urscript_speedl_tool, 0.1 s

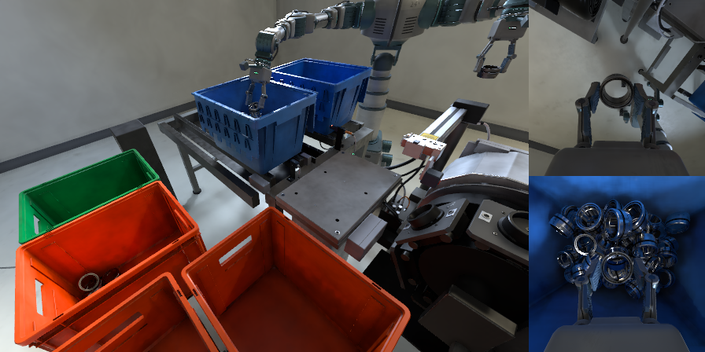R -59 333 868, -27 91 -33, -77 0 63, 54. L 740 233 795, -8 98 -20, -93 0 37, 53. Base. Camera 1212, -4 63 77, 100 6 0

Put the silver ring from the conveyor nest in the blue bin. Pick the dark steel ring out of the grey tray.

speedl(in_tool([0.000, 0.000, 0.004, 0.00, 0.00, 0.00]), a=5) # right
rq_move(138) # right
speedl(in_tool([0.000, 0.000, 0.000, 0.00, 0.00, 0.00]), a=5) # left
rq_move(139) # left
set_base([0.000, 0.000, 0.00])
